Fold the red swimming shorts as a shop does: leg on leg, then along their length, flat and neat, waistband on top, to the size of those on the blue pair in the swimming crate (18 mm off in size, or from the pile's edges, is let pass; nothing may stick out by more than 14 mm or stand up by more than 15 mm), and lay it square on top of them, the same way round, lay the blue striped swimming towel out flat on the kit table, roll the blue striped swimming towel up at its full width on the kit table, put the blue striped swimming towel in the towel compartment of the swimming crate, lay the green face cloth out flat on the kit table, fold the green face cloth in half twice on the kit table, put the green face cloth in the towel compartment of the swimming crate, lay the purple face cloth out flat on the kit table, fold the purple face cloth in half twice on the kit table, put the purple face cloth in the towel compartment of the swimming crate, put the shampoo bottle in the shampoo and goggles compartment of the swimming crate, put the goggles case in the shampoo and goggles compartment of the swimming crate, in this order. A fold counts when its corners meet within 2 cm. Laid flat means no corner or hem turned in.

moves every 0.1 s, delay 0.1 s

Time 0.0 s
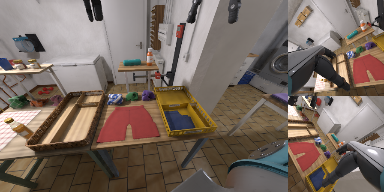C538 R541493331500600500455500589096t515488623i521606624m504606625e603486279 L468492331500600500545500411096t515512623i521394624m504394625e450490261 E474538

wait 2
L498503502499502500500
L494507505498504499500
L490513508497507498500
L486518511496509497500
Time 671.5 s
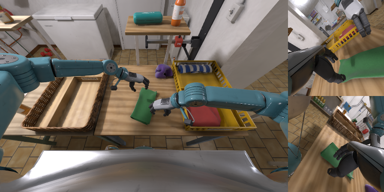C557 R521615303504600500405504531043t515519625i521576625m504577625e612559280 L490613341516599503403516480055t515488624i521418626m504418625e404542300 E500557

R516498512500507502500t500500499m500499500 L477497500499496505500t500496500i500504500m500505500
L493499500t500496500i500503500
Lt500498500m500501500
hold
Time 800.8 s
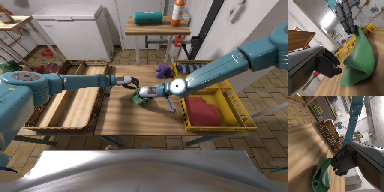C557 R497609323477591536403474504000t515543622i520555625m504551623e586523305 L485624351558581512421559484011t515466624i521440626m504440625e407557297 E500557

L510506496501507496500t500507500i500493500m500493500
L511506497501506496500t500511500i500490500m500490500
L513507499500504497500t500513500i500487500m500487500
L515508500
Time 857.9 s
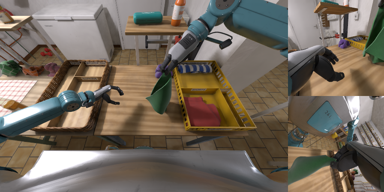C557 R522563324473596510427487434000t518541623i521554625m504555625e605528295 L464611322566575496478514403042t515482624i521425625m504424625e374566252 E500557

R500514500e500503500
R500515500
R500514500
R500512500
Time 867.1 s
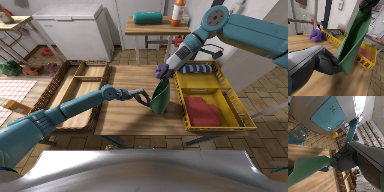C557 R522572324473596510426487434000t518541623i521554625m504555624e605532295 L505617316569556454452488413002t515462625i521445626m504446626e401582275 E500557

Lt500497499i500508498m501507499
Lt500489497m501504498
Lt501481493i498512495m501506496
Lt501474490i498516493m501507495
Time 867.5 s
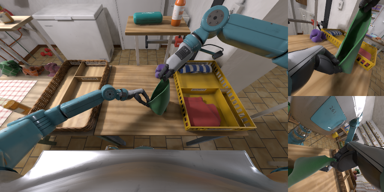C557 R522572324473596510426487434000t518541623i521554625m504555624e605532295 L505617316569556454452488413000t516463626i522447626m504449627e401582275 E500557

hold
hold
Li496515494
hold
hold
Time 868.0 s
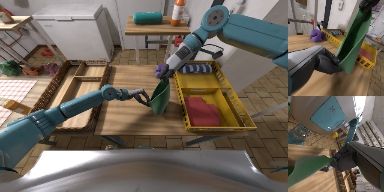C557 R522572324473596510426487434000t518541623i521554625m504555624e605532295 L505617316569556454452488413000t517462626i525448626m505448626e401582275 E500557

hold
hold
hold
hold
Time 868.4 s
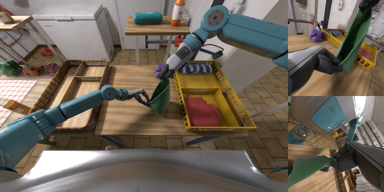C557 R522572324473596510426487434000t518541623i521554625m504555624e605532295 L505617316569556454452488413000t516462626i524448626m505449626e401582275 E500557

hold
hold
hold
hold
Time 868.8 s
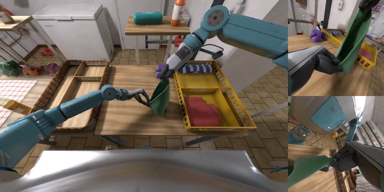C557 R522572324473596510426487434000t518541623i521554625m504555624e605532295 L505617316569556454452488413000t516462626i524448626m505449626e401582275 E500557

hold
hold
R501499503498505501500 L495497503501499502500
R501499505496511501500 L491494506502498504500
R501499507494515501500 L489492507503497506500
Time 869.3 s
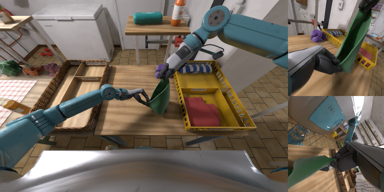C557 R522572325473596510423485438000t518541623i521554625m504555625e605532294 L503616317568558455453488413000t516462626i524448626m505449626e401582275 E500557

R502499507494515501500 L489493507502497506500
R502499506494515502500e507498494 L489493507502497505500
R501500506495514502500 L489492507502497505500
R501500506495514502500 L489492507502497505500
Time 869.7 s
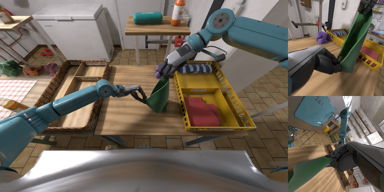C557 R522572328473596507412478457000t518541623i521554625m504555625e608532292 L499613320565564460458487410000t516462626i524447626m505449626e397578275 E500557

R501500506494514501500 L490492507502497505500
R501500507494515501500 L490492507502497506500
R501500507495515502500 L490491507502497506500
R501500506495514502500 L490491507503497505500t501476491
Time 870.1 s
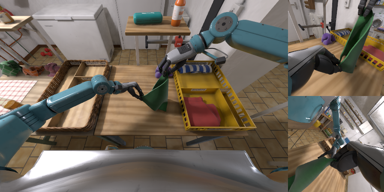C557 R523572331473596505406474479000t517541623i521554625m504555625e611532290 L494610323562571465463487408000t516462626i524447626m505449626e395575276 E500557

R501500506494514501500 L490491507503497505500
R500500506494515501500e504494496 L490491507502497505500
R500501506494515502500e505493495 L491491508502498505500
R500501506495514502500e504495496 L491491507502498505500
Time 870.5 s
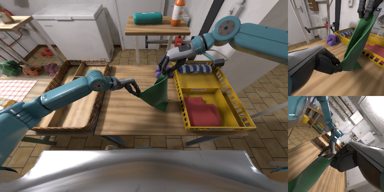C557 R523572333472596503404471502000t517541623i521554625m504555625e613531288 L490606327558576470468488406000t516462626i524447626m505448626e393572277 E500557

R501501506495514501500 L491491507502497506500
R500501506494514501500 L491491507502497506500
R500501506494515502500 L491490508502497505500
R500502506495515502500 L491490508502497505500
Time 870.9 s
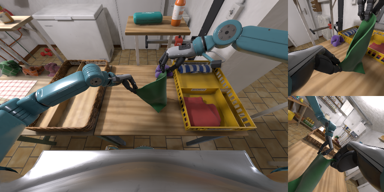C557 R523572336470595501408471524000t517541623i521554625m504555625e614529286 L486602330552581475473488405000t516462626i524447626m505448626e392569279 E500557

R499502506495514501500 L492491507502497505500
R499501506494514501500 L492490507502497505500
R499502505494515501500 L492490507502497506500
R499502506495515502500e498484500 L493490508503497506500
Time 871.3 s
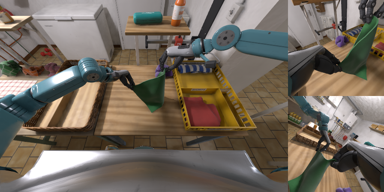C557 R522573338468595499416472546000t516541623i521554625m504555625e615526285 L482598333547586480478489403000t516462626i524447626m505448626e392567280 E500557

R499502506495514502500e498484500 L493490507503497505500
R499502506494514501500 L493490507502497505500
R498502506494515501500 L492490508502497505500
R498502506494515501500 L493490508502497505500
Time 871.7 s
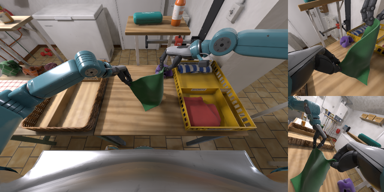C557 R522574341466594499428475565000t516541623i521554624m504555625e614520286 L478594336541590485483491402000t516462626i524447626m505448626e392564283 E500557

R498502505494515502500 L493490508502497506500
R498502505494515501500 L494489507502497506500
R498503506494515501500 L494489507502497505500e501489507
R497503506494515501500 L494489508503497505500
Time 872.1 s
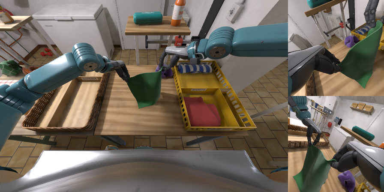C557 R521575343464593498444480580000t516541623i521553624m504556625e611514287 L475590340534593489488493401000t516462626i524447626m505448626e393561285 E500557

R497503506494515502500 L493490508502497506500
R498502506495515502500 L493490508502497505500
R499502506495515502500e495503505 L493490508502497505500
R499502505494515502500 L493489507502497505500
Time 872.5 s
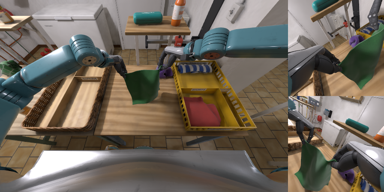C557 R520576346461592499466487593000t516541623i521553624m504556625e609517290 L471585344527596494494495400000t516462626i524447626m505448626e394556289 E500557

R498503505494514501500 L493489507502497506500
R498503505494514501500 L493489508503497506500
R498503506494515501500 L493490508503497505500
R498503506495515501500 L493489508502497505500
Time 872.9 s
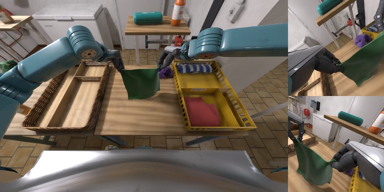C557 R519577348459591499484494599000t515541623i521553624m504556625e607517292 L468581347520598498498498400000t516462626i524447626m505448626e395553291 E500557

R498503505495513501500 L494490507502498505500
R499502503497508501500 L497494504501499503500
L499498501
R500500500500501500500
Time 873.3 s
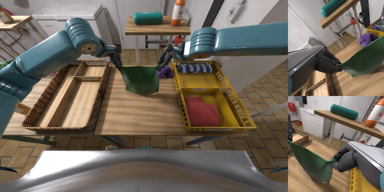C557 R518578350458591500499500600000t515541623i521553624m504556625e604518294 L466578349514599500501500400000t516462626i524447626m505448626e396551292 E500557

hold
hold
hold
hold
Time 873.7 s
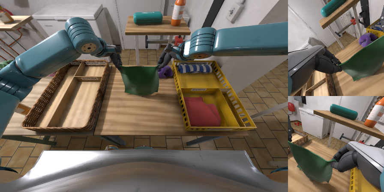C557 R518578350458591500500500600000t515541623i521553624m504556625e604518294 L466578349515599500501500400000t516462626i524447626m505448626e396551293 E500557

hold
hold
hold
hold
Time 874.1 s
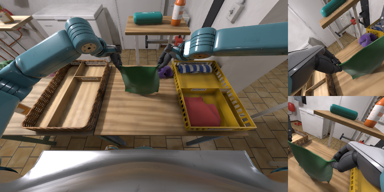C557 R518578350458591500500500600000t515541623i521553624m504556625e604518294 L466578349515599500501500400000t516462626i524447626m505448626e396551293 E500557

hold
hold
hold
hold
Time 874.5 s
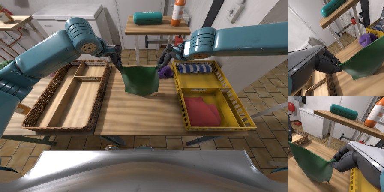C557 R518578350458591500500500600000t515541623i521553624m504556625e604518294 L466578349515599500501500400000t516462626i524447626m505448626e396551293 E500557

hold
hold
hold
hold
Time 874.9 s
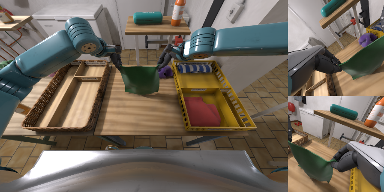C557 R518578350458591500500500600000t515541623i521553624m504556625e604518294 L466578349515599500501500400000t516462626i524447626m505448626e396551293 E500557

hold
hold
hold
hold
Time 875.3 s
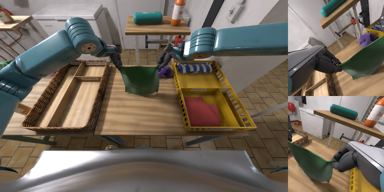C557 R518578350458591500500500600000t515541623i521553624m504556625e604518294 L466578349515599500501500400000t516462626i524447626m505448626e396551293 E500557

hold
hold
hold
hold
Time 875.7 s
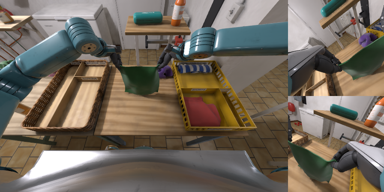C557 R518578350458591500500500600000t515541623i521553624m504556625e604518294 L466578349515599500501500400000t516462626i524447626m505448626e396551293 E500557

hold
hold
R500501493501500499500 L499501493502499500500
R500502486502501497500 L498503486503499500500
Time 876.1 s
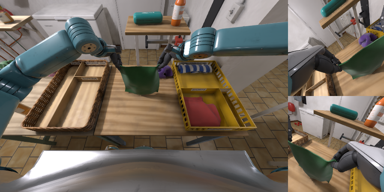C557 R518578349458591500500500600000t515541623i521553624m504556625e604518294 L466578349515599500501500400000t516462626i524447626m505448626e396551292 E500557

R500504481503502496500 L497505482504500500500
R500506480503502497500e502502499 L497506481504500500500
R501512479504502498500e503506499 L498511479504499501500
R501516477505502499500e502511500 L499516477505499501500
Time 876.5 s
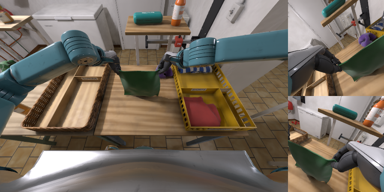C557 R519581341463593506502494600000t515541623i521553624m504556625e605520294 L465581340514599507502507400000t516462626i524447626m505448626e392554288 E500557

R500520475505502500500 L500520475505499500500
R500523475505502500500 L500523475505499500500
R499523476505502500500 L500523477505499500500
R499524477505502500500 L500524477505500500500
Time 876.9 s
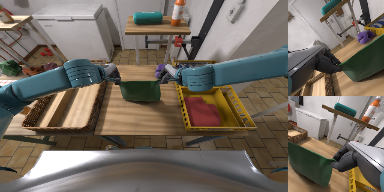C557 R519589332463592514505487599000t515541623i521553624m504556625e606526294 L465589331514598514503514401000t516461626i524447627m505448626e389558283 E500557

R500524478504501500500e495523503 L500524477505500500500e495513486
R500524478504501500500e494523503 L501525478504499500500e496513486
R500524478504502500500e493525503 L500524478504499500500e498515485
R500524477504502500500e492528502 L500524478505499500500e498516484
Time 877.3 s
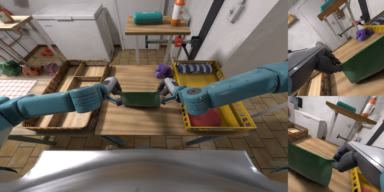C557 R519599323463591521507481598000t515541623i521553624m504556625e604536295 L465599322514597521504521402000t516461626i524447627m505448626e387564277 E500557

R500525476504502500500e491530501 L500524476505499500500
R500525474504502500500e489531500 L501525474504500500500
R500525473504502500500e490536496 L500525473504500500500
R499523473505501500500e494541488 L500523474505499500500
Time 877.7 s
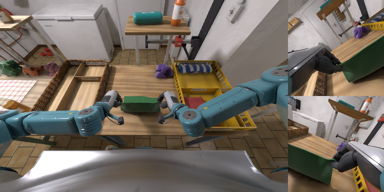C557 R519609312464589527510475596000t515541623i521553624m504556625e600548295 L465609312514595528505528404000t516461626i524447627m505448626e387571270 E500557

R500519478505501499500e498539484 L500518479505499500500
R500513485504502499500e499531484 L501513485504500500500
R500507493e500517490 L500507492502500500500
L500503498501500500500
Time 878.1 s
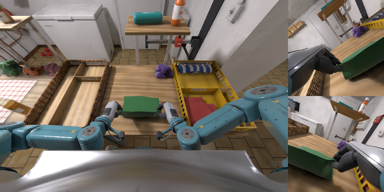C557 R519616304465588533512469594000t515541623i521553624m504556625e599564290 L465616304513593534505534406000t516461626i524447627m505448626e387577264 E500557

hold
hold
L500499500
hold
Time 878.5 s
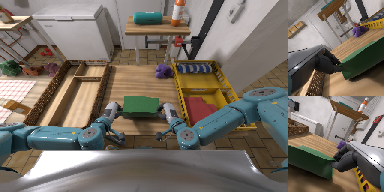C557 R519616304465588534512469594000t515541623i521553624m504556625e599565289 L466616304513593535506534406000t516461626i524447627m505448626e387577263 E500557

hold
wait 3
R500499507496498500500 L500500508495500500500
R500499514492496500500 L499499516490501500500
R500498517489496500500 L499498520488502500500
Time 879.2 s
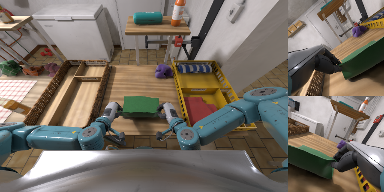C557 R519616305465588531511471595000t515541623i521553624m504556625e600564290 L466616305513594532506532405000t516461626i524447627m505448626e387577264 E500557

R500498517489496500500 L499498519489502500500
R500498517489495501500e508475504 L499499519489502500500
R500500517489495500500e507475505 L499499519488502500500
R500501517489496500500e504478505 L499500520488502500500
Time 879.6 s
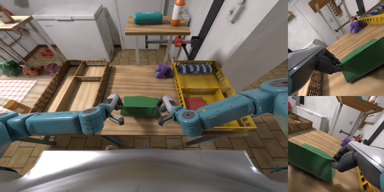C557 R519616312463592515505486599000t515541623i521553624m504556625e604554291 L465616313514598516503515401000t516461626i524447626m505448626e386571270 E500557

R500502518489497500500 L499502519488503500500
R500504518489498501500 L499505519488503500500
R500506519489498501500 L499506520489503500500
R500508519489497500500 L499508520489503500500
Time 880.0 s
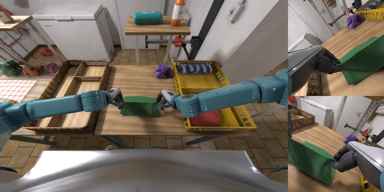C557 R519617318463593498500502600000t515541623i521553624m504556625e605546293 L465617320514599497499497400000t516461626i524447626m505449626e387566275 E500557

R500509518489497500500 L499509521488504500500
R500512519489497500500 L499512521488503501500
R501514520489497500500e487488511 L500514522489503501500
R501516519489497501500e483488513 L500515521489503500500
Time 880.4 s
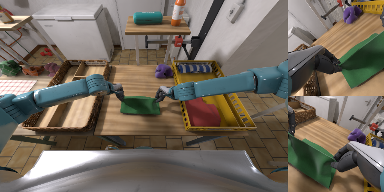C557 R518621326463591481496519598000t515541623i521553624m504556625e602542296 L464621328513597480494480402000t516461626i524447626m505449626e391564281 E500557

R500516518490497501500e481491512 L499516519489503500500e515498515
R500516515492498500500 L500516516492502500500
R500515511494498500500 L500516512495501500500
R500513508496498500500 L500513508496500500500
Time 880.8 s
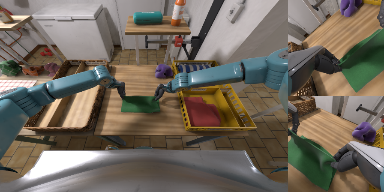C557 R518628333464587466492533594000t515541623i521553624m504556625e594538301 L464627336512593464491465407000t516461626i524447626m505449626e397564287 E500557

R500510506496499500500e494506502 L500509506496500501500
R500505503 L500505504
L500502501499500500500
hold
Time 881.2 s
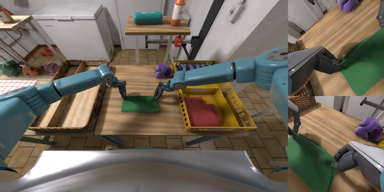C557 R518632335464585461490538592000t515541623i521553624m504556625e591540302 L464632338511591459490460409000t516461626i524447626m505449626e401565289 E500557

hold
hold
R503502501499499499500 L502503502499500500500
R505504502498499499500e500504499 L503505503498501500500
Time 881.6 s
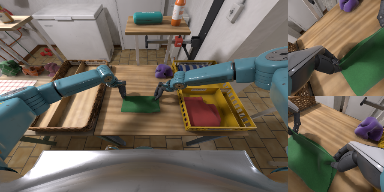C557 R518632335464585461490538592000t515541623i521553624m504556625e591540302 L464632338511590459490460409000t516461626i524447626m505449626e401565289 E500557

R504504502498499498500e500507499 L503505503498501500500
R503503501498499498500e500506499 L503504502498500500500
Re500504500
hold
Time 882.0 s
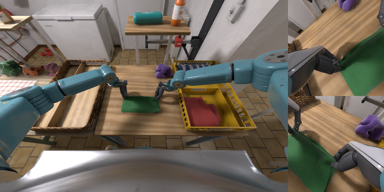C557 R520633335467584458489541591000t515541623i521553624m504556625e591542302 L465634339511589456490457410000t516461626i524448626m505449626e403566290 E500557

hold
hold
hold
R500499501 L500499501
R501499503t501509497i499494498m500497499 L500498502t501482493i497511495m499506497
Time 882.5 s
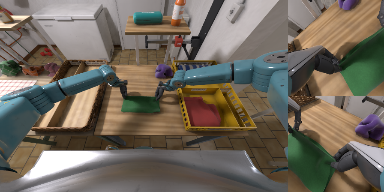C557 R520633335467584458489541591000t515541623i521553624m504556625e591542302 L465634339511589456490457410000t516461626i524448626m505449626e404566290 E500557

R501498504t501500500i500502500m500501500 L500498502t500495497i498501498m499498498
R501498503t500494501i500506501m500503500 L500498502t500497499i498500499m499498499
R500498503t500489501i500510500m500508500 L500498503t500504499i498494499m500493499
R500498504t500492501i500505500m500504500 L500499503t500502499i499498499m500497500
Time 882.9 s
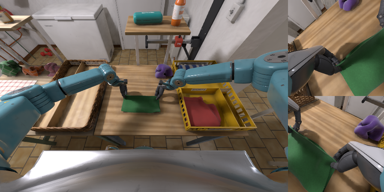C557 R520632337467584458489541591005t515537624i521557625m504558625e591542302 L465633340511589456490457410001t515462625i522445626m504446625e404566291 E500557

R500499504t500492500i500507500m500506500 L500499503t500507499i499492499m501492500
R501499504501501499500t500497500i500503500m500503500 L500499504501500500500t500503500i500497500m500497500
R500500504t500495500i500505500m500506500 L500499504502500500500t500507500i500493500m500493500
R500499504502500500500t500497500m500503500 L500499504502500500500t500503500i500497500m500497500
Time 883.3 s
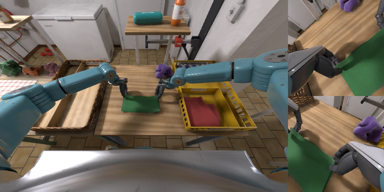C557 R521632339467585459490540591021t515529624i521565625m504565625e591542302 L465632342511589457490458410013t515467624i521439625m504439625e404565291 E500557

R500499504t500495500i500505500m500505500 L500499504502500500500t500508500i500492500m500492500
R501498504502501500500t500497500i500503500m500503500 L500498505t500503500i500497500m500498500
R501494504502501500500t500497500i500503500m500503500 L498493505502500500500t500506500i500494500m500494500
R502488504503501500500t500497500m500502500 L497487505503499500500t500503500i500498500m500498500
